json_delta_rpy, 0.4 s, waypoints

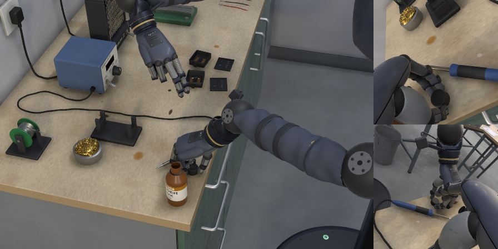R 390 -389 153, -17 16 -97, 9 99 14, 96, tips 15 -12 123, 23 105 124, 6 106 125, -10 40 70, -21 39 63. L 434 -224 15, 0 0 -100, -74 67 0, 20, tips 16 -28 124, 24 -63 126, 5 -63 126, -10 -43 56, -22 -42 51. Camera 861 527 941, -36 -65 -67, -87 49 -1

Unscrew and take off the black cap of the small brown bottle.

{"right": {"thumb": {"thumb_x": 0.1, "thumb_y": 0.0, "thumb_z": 0.1}, "index": {"index_x": -0.1, "index_y": 0.1, "index_z": 0.0}, "middle": {"middle_x": 0.1, "middle_y": 0.2, "middle_z": 0.0}, "ring": {"ring_x": 0.0, "ring_y": -0.1, "ring_z": -3.0}, "little": {"little_x": -0.3, "little_y": 0.1, "little_z": -3.3}}, "left": {"position": {"x": -0.1, "y": -0.1, "z": 0.0}, "grip": 0.28, "thumb": {"thumb_x": 0.1, "thumb_y": 3.9, "thumb_z": 0.4}, "index": {"index_x": 0.1, "index_y": -4.0, "index_z": 0.3}, "middle": {"middle_x": 0.0, "middle_y": -3.8, "middle_z": 0.1}, "ring": {"ring_x": -0.2, "ring_y": 0.2, "ring_z": -0.1}, "little": {"little_x": 0.5, "little_y": 0.4, "little_z": 0.3}}}
